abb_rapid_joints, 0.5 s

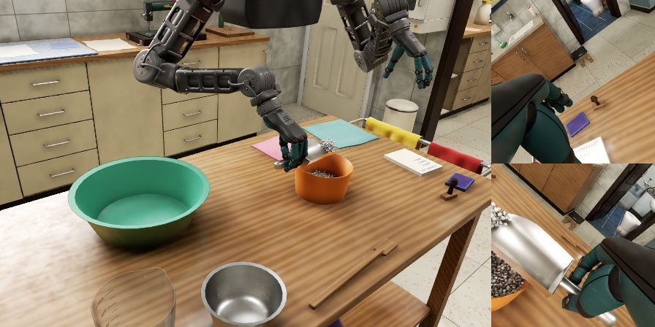R joints -28 28 1 132 20 -62 9, 379 -271 129, 4 1 -100, 98 18 4, 0, tips 17 43 124, 22 61 123, 6 33 83, -13 58 123. L joints 10 31 -26 144 13 -105 41, 397 166 288, 0 0 -100, -100 0 0, 96, tips 15 12 123, 21 -106 124, 4 -106 125, -13 -107 122. Torso joints 476. Camera 997 -955 602, -67 58 -47, 63 77 5
T_ROB_R: MoveAbsJ [-27.7,28.1,1.0,132.2,20.0,-62.0,8.6], vmax, fine, tool0;
T_ROB_R: g_MoveTo 0.0;
T_ROB_R: Set_thumb [16.6,43.2,124.2];
T_ROB_R: Set_index [21.8,60.7,123.3];
T_ROB_R: Set_middle [6.0,32.6,82.8];
T_ROB_R: Set_ring [-12.6,57.6,123.1];
T_ROB_L: MoveAbsJ [9.8,31.0,-25.6,143.8,12.8,-104.8,41.0], vmax, fine, tool0;
T_ROB_L: g_MoveTo 96.0;
T_ROB_L: Set_thumb [15.0,12.0,123.1];
T_ROB_L: Set_index [21.1,-105.7,124.2];
T_ROB_L: Set_middle [4.0,-106.2,125.3];
T_ROB_L: Set_ring [-12.6,-106.9,121.5];
Set_torso [476.3];

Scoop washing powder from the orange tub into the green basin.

T_ROB_R: MoveAbsJ [-39.4,34.0,15.3,132.4,33.5,-54.6,2.6], vmax, fine, tool0;
T_ROB_R: Set_thumb [13.6,49.4,121.8];
T_ROB_R: Set_index [21.3,52.9,120.0];
T_ROB_R: Set_middle [6.3,36.3,90.4];
T_ROB_R: Set_ring [-11.5,52.0,120.3];
